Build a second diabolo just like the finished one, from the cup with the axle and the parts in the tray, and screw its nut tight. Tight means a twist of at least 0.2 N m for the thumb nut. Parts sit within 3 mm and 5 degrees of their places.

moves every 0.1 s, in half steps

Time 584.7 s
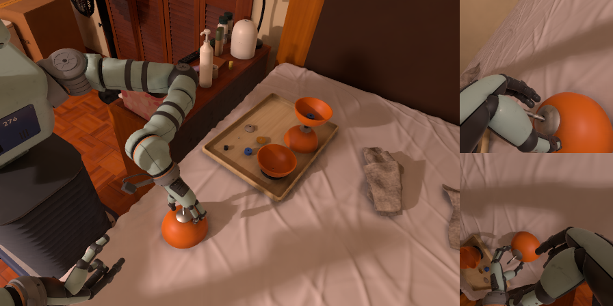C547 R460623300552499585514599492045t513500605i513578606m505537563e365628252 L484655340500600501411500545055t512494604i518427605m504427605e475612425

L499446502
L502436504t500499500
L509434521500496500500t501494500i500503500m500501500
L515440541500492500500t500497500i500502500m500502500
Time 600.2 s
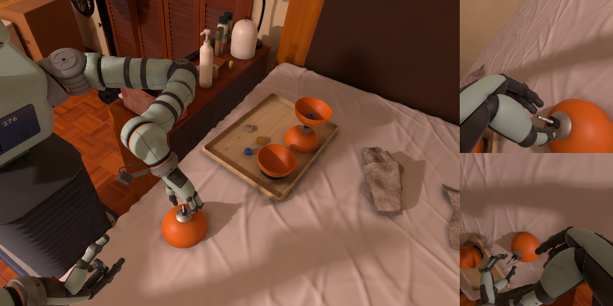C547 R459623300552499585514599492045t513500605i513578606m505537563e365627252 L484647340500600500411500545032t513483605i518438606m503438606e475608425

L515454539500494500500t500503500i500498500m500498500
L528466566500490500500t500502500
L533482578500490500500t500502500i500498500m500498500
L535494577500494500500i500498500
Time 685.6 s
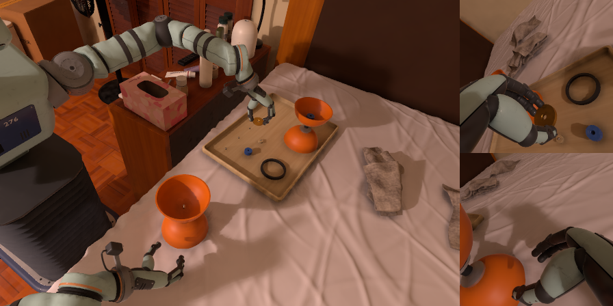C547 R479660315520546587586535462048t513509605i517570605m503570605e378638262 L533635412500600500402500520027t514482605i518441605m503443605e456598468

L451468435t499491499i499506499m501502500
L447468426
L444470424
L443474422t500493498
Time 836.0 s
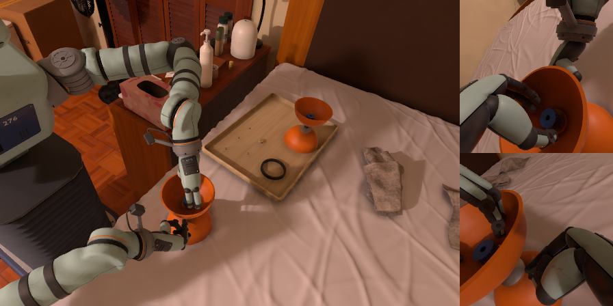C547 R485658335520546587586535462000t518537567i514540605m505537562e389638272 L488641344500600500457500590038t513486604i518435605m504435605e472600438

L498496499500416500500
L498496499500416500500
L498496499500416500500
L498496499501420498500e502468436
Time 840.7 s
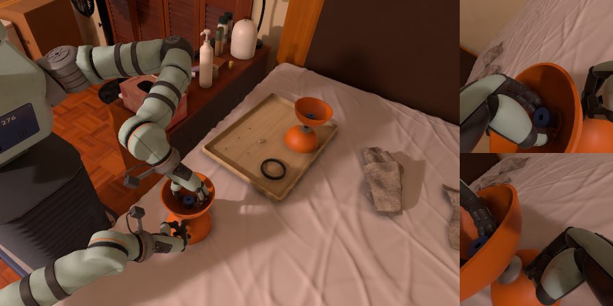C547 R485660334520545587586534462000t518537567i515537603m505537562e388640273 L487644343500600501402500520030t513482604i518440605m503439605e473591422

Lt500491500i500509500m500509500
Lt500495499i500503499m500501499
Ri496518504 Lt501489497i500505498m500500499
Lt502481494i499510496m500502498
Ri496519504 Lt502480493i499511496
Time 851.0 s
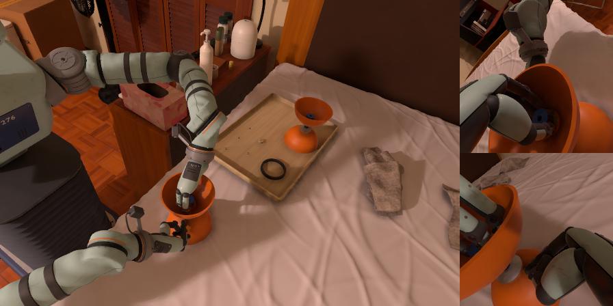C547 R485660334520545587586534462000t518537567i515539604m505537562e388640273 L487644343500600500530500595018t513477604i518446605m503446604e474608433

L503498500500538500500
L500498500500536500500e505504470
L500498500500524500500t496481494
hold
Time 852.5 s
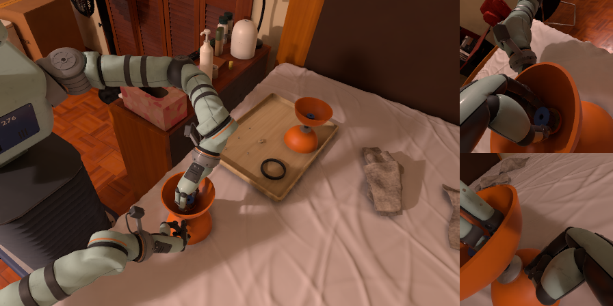C547 R485660334520545587586534462000t518537567i515538604m505537562e388640272 L488644343500600499549500587018t508477604i518445605m503447604e475609429

Lt499501500i500498500m500498500
Lt500502500i500498500m500497500
Lt501505499i500495500m500494500
Lt504506500i500495500m500492501
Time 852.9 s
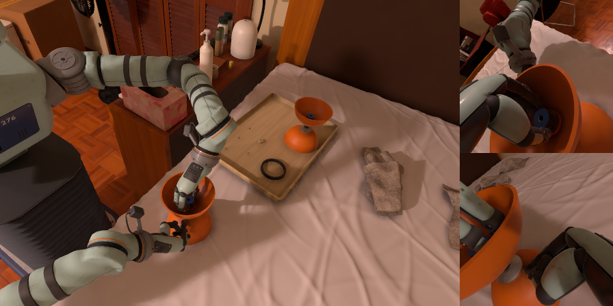C547 R485660334520545587586534462000t518537567i515539604m505537562e388640273 L487644343500600500549500587025t507480604i518442605m503443604e475609429

Lt505505500m500494501
Lt504502501i500497500
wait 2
Lt501500500
Lt501500500
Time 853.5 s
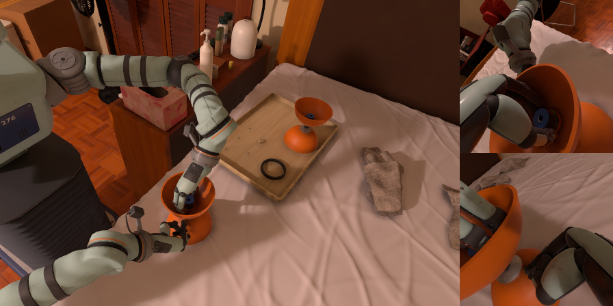C547 R485660334520545587586534462000t518537567i515539604m505537562e388640273 L487644343500600500549500587034t512484605i518437605m503438605e475609429

L502502501
hold
hold
L502500501
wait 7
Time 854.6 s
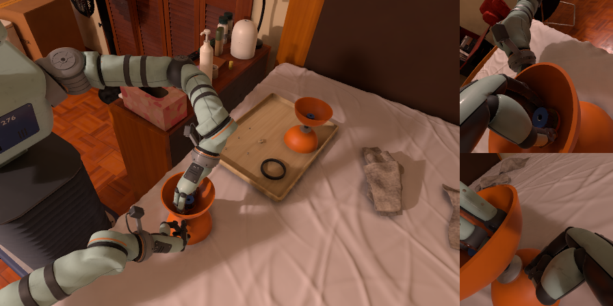C547 R485660334520545587586534462000t518537567i515539604m505537562e388640273 L488644343500600500549500587034t512484604i518437605m503438605e475609429

L502500501500484500500
L502500501500464500500
L502498501500444500500
L502498501500428500500
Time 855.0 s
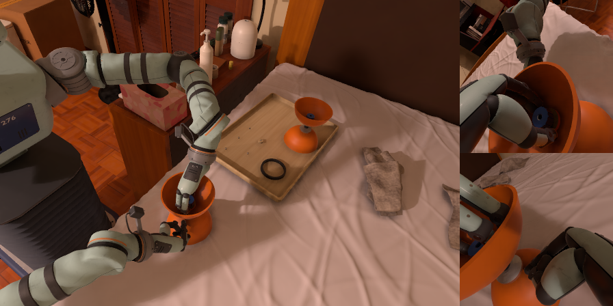C547 R485660334520545587586534462000t518537567i515539604m505537562e388640273 L488644343500600500531500595034t513484605i518437605m503438605e474607434

L503498500500422500500
L503498500500422500500
L500500500500422500500
L500500500500420500500
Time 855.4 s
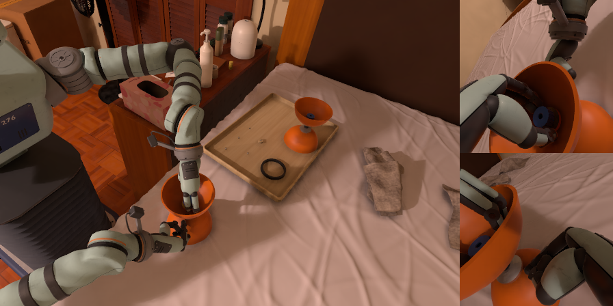C547 R485660334520545587586534462000t518537567i515539604m505537562e388640273 L487644343500600501466499594034t513484605i518437605m503438605e472600438

L500498500500420500500
L502498501498422499500
L503498500498436499500
L503500500500456500500
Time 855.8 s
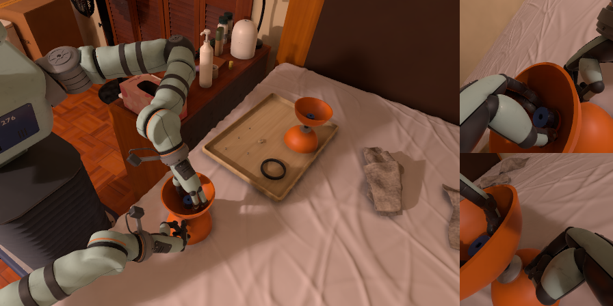C547 R485660334520545587586534462000t518537567i515539604m505537562e388640273 L487644343500600500421500561034t513484605i518437605m503438605e473596432

L502500501500476500500
hold
hold
hold
hold
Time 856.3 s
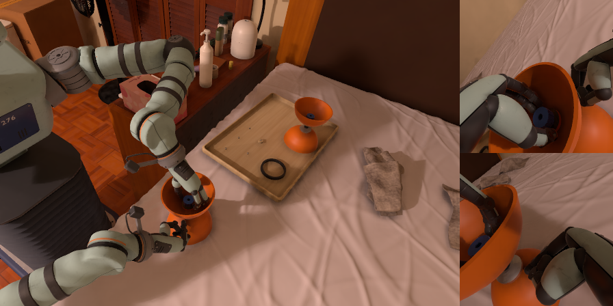C547 R485660334520545587586534462000t518537567i515539604m505537562e388640273 L487644343500600500415500552034t513484605i518437605m503438605e473595430

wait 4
Lt500495500i500504500m500504500
Lt500489500i500510500m500510500
Lt500488500i500511500m500511500
Lt500494500i500507500m500505500
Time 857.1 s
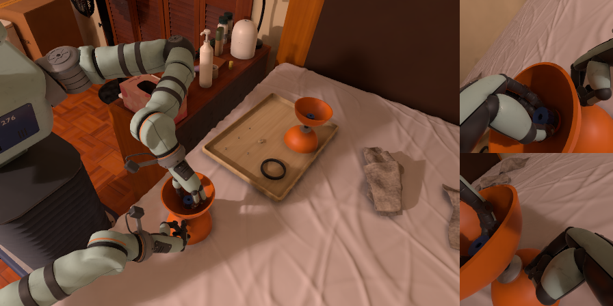C547 R485660334520545587586534462000t518537567i515539604m505537562e388640273 L487644343500600500415500552021t512479605i518444605m503445605e473595430

Lt501492497i500502498m501499499
Lt502479492i499511496m501503498
Ri495527503 Lt504467485i499518492m501508496
Lt504468485i499519492
Lt504467484i499521491m500511495
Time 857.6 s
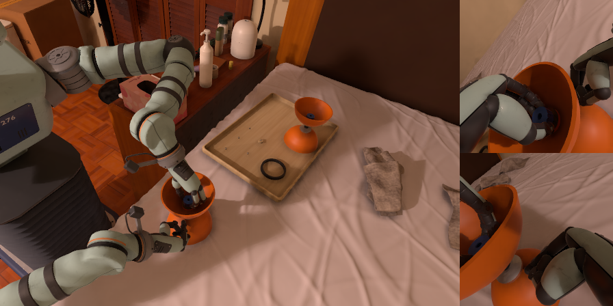C547 R485660334520545587586534462000t518537567i515539604m505537562e388640273 L487644343500600500415500552018t514476604i517445604m503446604e473595430

Lm500511496
hold
Lt503467484
hold
L504498501500506500500
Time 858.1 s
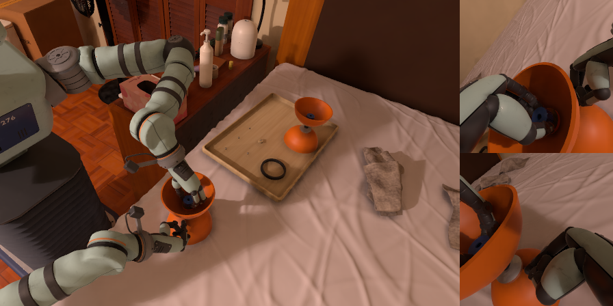C547 R485660334520545587586534462000t518537567i515539604m505537562e388640273 L487644343500600500415500553018t513476604i515445604m503446604e473595430

Ri496526503 L503498503500520500500
L503498503500530500500
L504498501500534500500
L504498501500528500500t500467484i502522491
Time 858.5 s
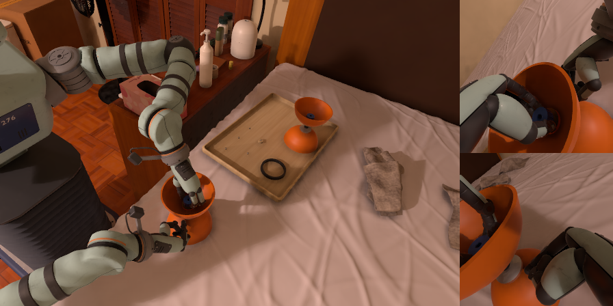C547 R485660334520545587586534462000t518537567i515539604m505537562e388640273 L487644343500600500429500570017t517476604i515445604m503447604e473597433

hold
hold
Lt496467484m501508496
Ri495526503 Li499520492
hold
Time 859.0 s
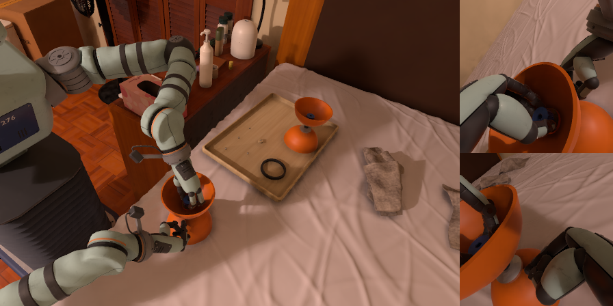C547 R485660334520545587586534462000t518537567i515539604m505537562e388640273 L487644343500600500431500572016t517476604i519446604m503447604e473597434

Ri495526503 L504498501500502500500
hold
Lt496467484i496518493
hold
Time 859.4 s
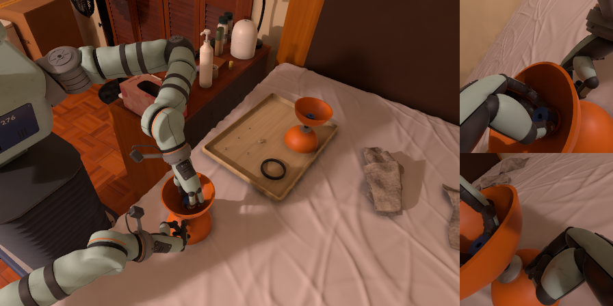C547 R485660334520545587586534462000t518537567i515539604m505537562e388640273 L487644343500600500431500572016t514476604i520447605m503447604e473598434

L503498500500506500500
L504500501500520500500i499521491
L504500501500530500500e498502512
L504498501500534500500
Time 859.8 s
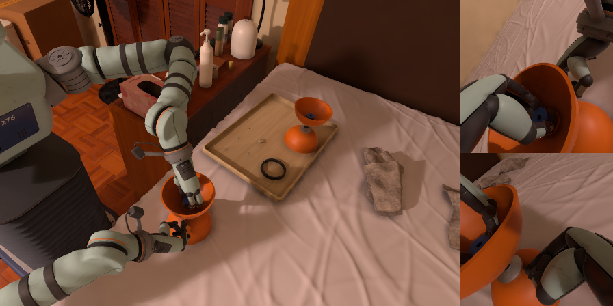C547 R485659334520545587586534462000t518537567i515539604m505537562e388640273 L487644343500600500439500579017t514476604i515445605m502447604e473598436

L506498502500528500500
L506498502500516500500t496468484i503522490m502510496
hold
hold
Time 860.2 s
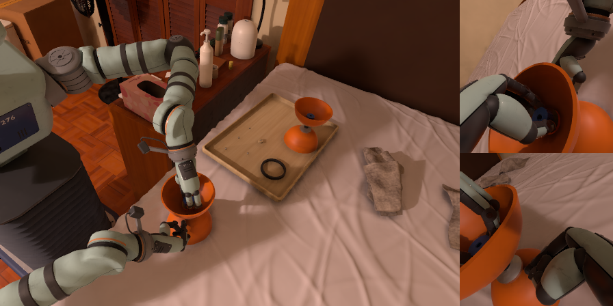C547 R485660334520545587586534462000t518537567i515539604m505537562e388640273 L487644343500600500452500588016t516476604i519447604m503447604e472598437

Lt494467484i497518493
Lt496468485i496514495m501512495
hold
Ri496523502 Lt499469485i498516493m501514494
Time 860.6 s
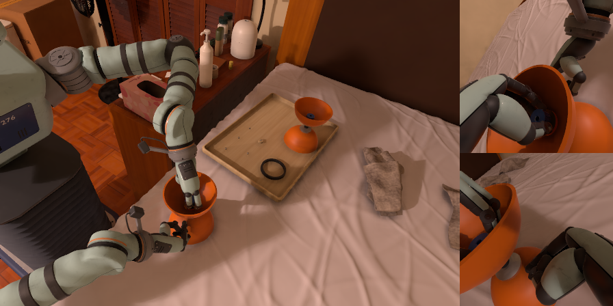C547 R485660334520545587586534462000t518537567i514541605m505537562e388640273 L487644343500600500452500588016t511475604i519449604m503444605e472598437

Ri496522502
Ri496522502
Lt499479492i499510496m501509496
Ri496521502 Lt500495498i501502499m501502499
Ri496521502 Lt500501500i501499500m500499500
Lt500501500i501499500m500499500
Ri496520502 Lt499501500i500498500m500498500
Lt499501500i500498500m500497500
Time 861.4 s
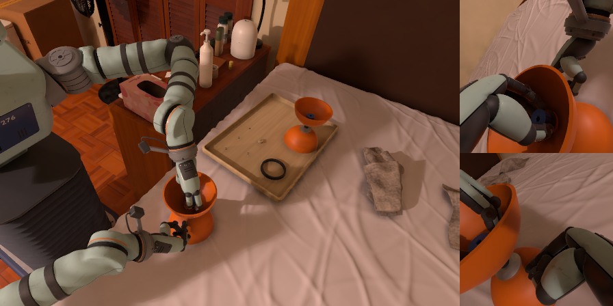C547 R485660334520545587586534462000t518537567i514541605m505537562e388640273 L487644343500600500452500588021t512478604i519446604m502442605e472598437

Lt500507500i500492501m500493500
L502500501t500508500i499490501m501495500
Ri496519502 Lt501506500m501498500
Lt501502500i499497500m501500500
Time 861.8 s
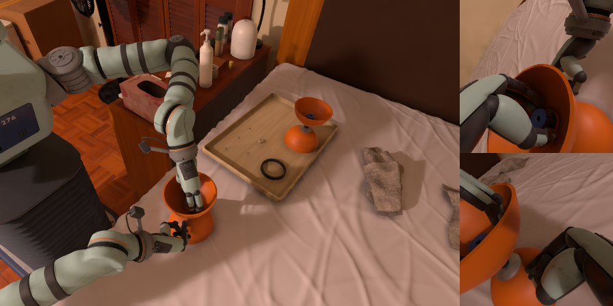C547 R485660334520545587586534462000t518537567i514541605m505537562e388640273 L487644343500600500452500588035t512485604i518437605m503437605e472598437

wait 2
Lt500499500
hold
L502500501500496500500
Ri496519502 L506500502500484500500
L509500502500474500500
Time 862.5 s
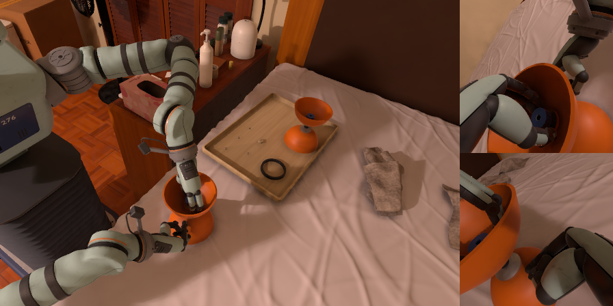C547 R485660334520545587586534462000t518537567i514541605m505537562e388640273 L488644343500600500448500585034t513484604i518437605m503437605e472598437

L506500502500472500500
Ri496518502 L502498501500470500500
L502498501500460500500
Ri497518502 L502498501500450500500
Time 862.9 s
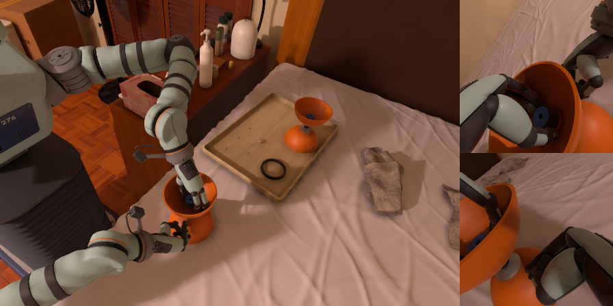C547 R485660334520545587586534462000t518537567i514541605m505537562e388640273 L489644343500600500427500569034t513484604i518437605m503437605e473596434

L499498502500448500500
L499498502500452500500
L500498500500462500500
R499514507 L500498500501472498500
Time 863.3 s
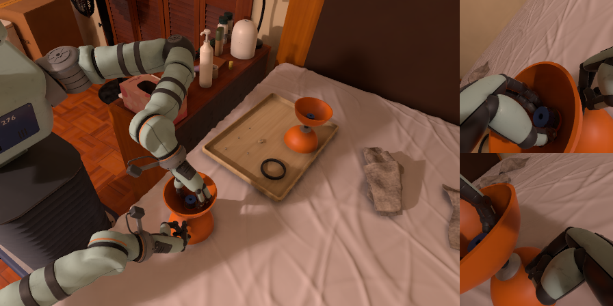C547 R485660334520545587586534462000t518537567i515541605m505537562e388640273 L488644343500600500408500539034t513484604i518437605m503437605e473594427

hold
hold
L502500501
L502500504
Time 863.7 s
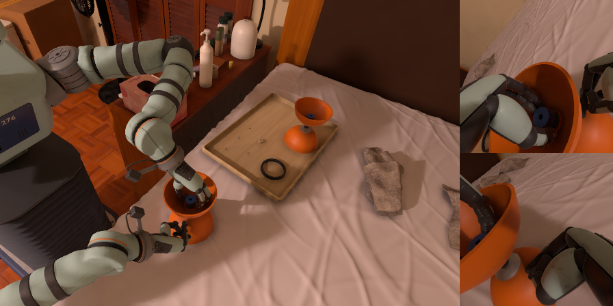C547 R485660334520545587586534462000t518537567i515540605m505537562e388640273 L488644343500600501406500534034t513484604i518437605m503437605e473593426

Ri496518502
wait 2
Lt500495500i500505500m500506500
Lt500489500i500511500m500511500
Lt500494500i500507500m500506500
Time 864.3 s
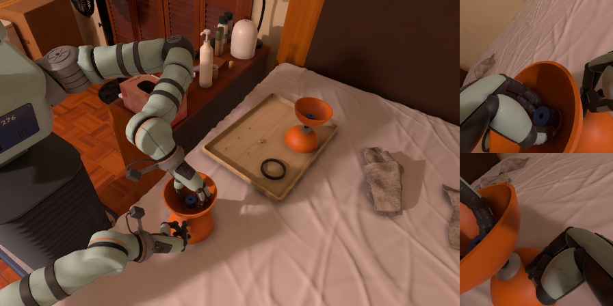C547 R485660334521545587586534462000t518537567i514540605m505537562e388640273 L488644344500600501406500534026t513480604i518441605m503442605e473593426

Lt501493499i500504499m500502499
Lt501485495i499508497m500502498
Lt503476491i499514495m500505497
Lt503476491i499515495
Lt503475490i499517494m500506498
L503498500
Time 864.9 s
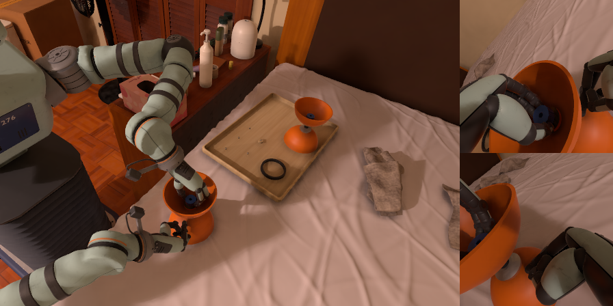C547 R485660334521545587586534462000t518537567i514541605m505537562e388640273 L488644344500600501406500534018t513476604i517444605m503447604e473593426

Ri496517503
hold
L503498500499506502500
L502498501500516500500
L502498501500518500500
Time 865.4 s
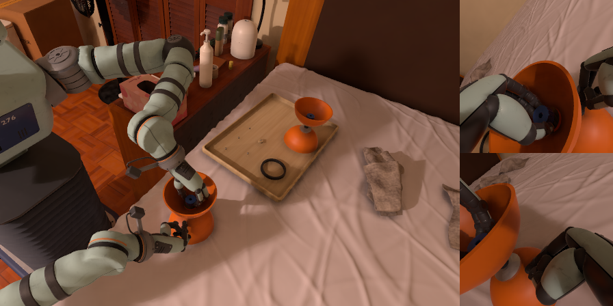C547 R486660334521545587586534462000t518537567i514540605m505537562e388640273 L488644344500600501409500541018t513476604i516444605m503447604e473594427

Ri496517503 L502498501
hold
Ri496516503 Lt500476490i501517494
Ri496517503
L500498500500506500500
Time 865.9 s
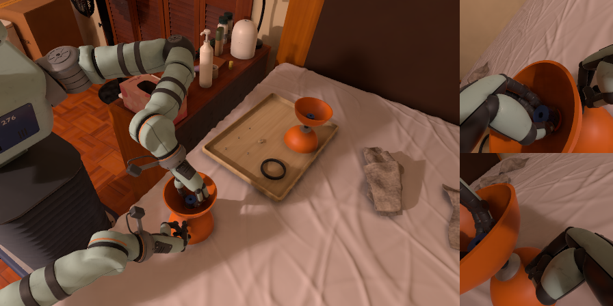C547 R485660334521545587586534462000t518537567i514540605m505537562e388640273 L488644344500600501410500543017t514476604i518444605m503448604e473594428

L500498500500516500500
L500498500500520500500
Ri496517502 L500498500500522500500
L500498500500518500500
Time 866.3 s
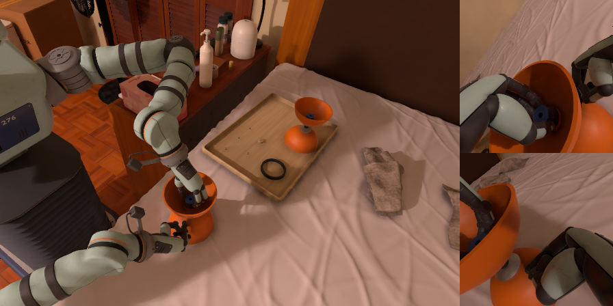C547 R486660334521545587586534462000t518537567i514540605m505537562e388640273 L488644344500600501417500556017t515476604i518444605m503448604e473595431

hold
L500498500499504502500t498476491
hold
hold
L500498500500500500500t497476490
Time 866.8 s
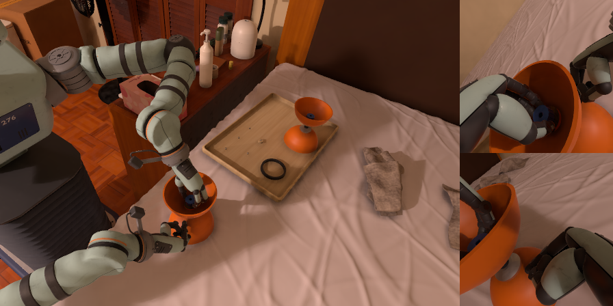C547 R486660334520545587586534462000t518537567i514540605m505537562e388640273 L488644344500600500419500558017t515476604i518444605m503448604e473596432

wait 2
Lt496476490
hold
L500498500500504500500
L500498500500512500500
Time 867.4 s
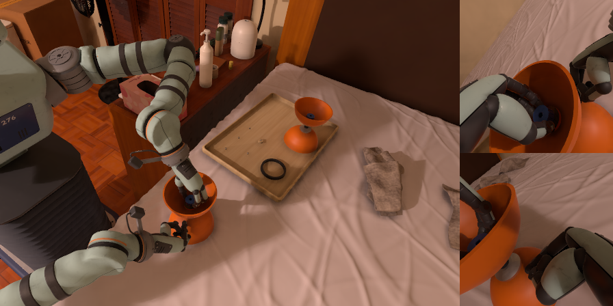C547 R485660334520545587586534462000t518537567i514540605m505537562e388640273 L488644344500600500420500559017t515475604i518444605m503448604e473596432

L498498499500518500500
L498498499500520500500t495476490
L498498499500516500500
hold
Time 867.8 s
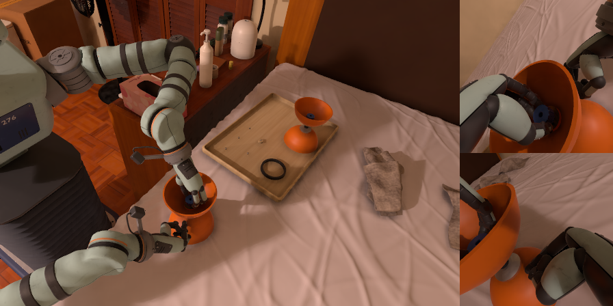C547 R486660334520545587586534462000t518537567i514540604m505537562e388640273 L488644344501600500426500568016t512475604i518444605m502448604e473597434

L498498499499504502500
Ri496518503
hold
L497498497t499478491m501504498
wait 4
L497498497500508500500
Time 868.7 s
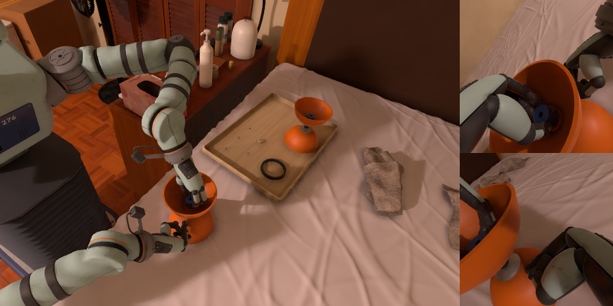C547 R486660334520545587586534462000t518537567i514540604m505537562e388640273 L488644344500600500427500569016t511475604i518444605m503448604e473597435

L498498499500516500500t500477491
L498498499500520500500
Ri496519503 L498498499500520500500
hold
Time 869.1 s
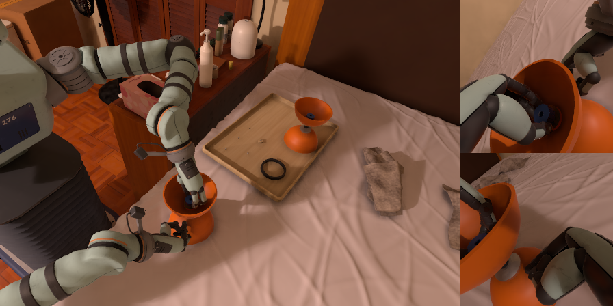C547 R486660334520545587586534462000t518537567i514540604m505537562e388640273 L489644344501600500435500576016t512475604i518444605m503449603e472598436

hold
hold
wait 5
L497498497499510502500
L497498497499518502500
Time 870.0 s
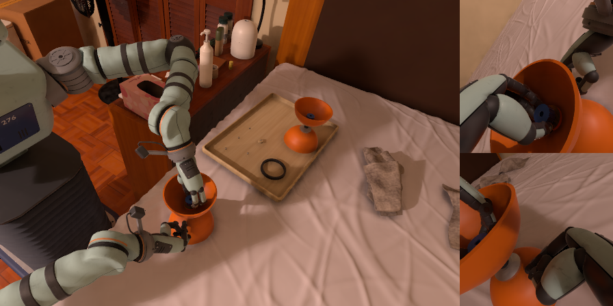C547 R486660334520545587586534462000t518537567i514540604m505537562e388640273 L489644344501600500439501579016t512475604i518444605m503449603e472598437

L497498497500522500500
Ri496520503 L497498497500520500500
hold
L497498497500506500500
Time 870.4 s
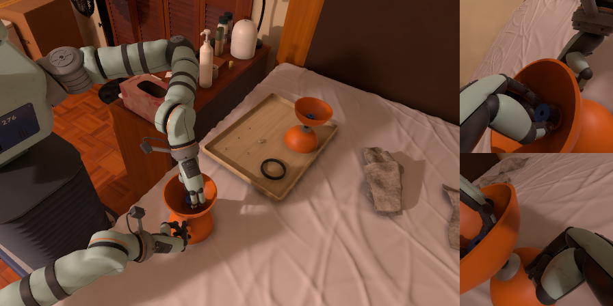C547 R486660334520545587586534462000t518537567i515540604m505537562e388640273 L489644344501600500448501585016t513475604i517443605m503449603e472599438

hold
Li500519494m501502500
L494498498t503477492i499521493m501503500
hold
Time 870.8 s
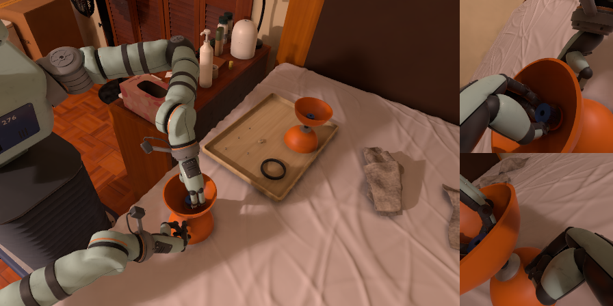C547 R486660334520545587586534462000t518537567i515540604m505537562e388640273 L489644345501600500449501586013t509473603i518444605m504450603e472599438

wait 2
Lt504479492i501519493
Ri496521503 Lt504480492i501518494m500502499
L495500496500508503500t504481493i501517494
L495498496500516503500t504482493e501500496
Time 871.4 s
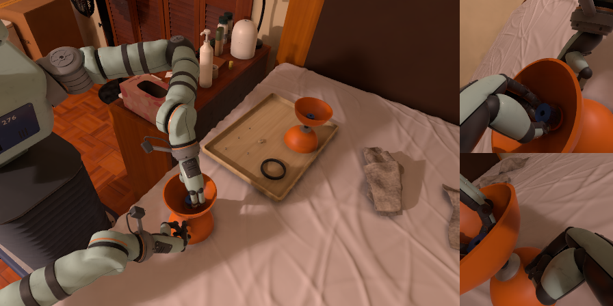C547 R485660334520545587586534462000t518537567i515540604m505537562e388640273 L489644345501600500450501586013t509473604i517444605m504451604e472599438

L497498497500518500500m500501500
L497500497500518500500i500518494
L495500496499512502500
hold
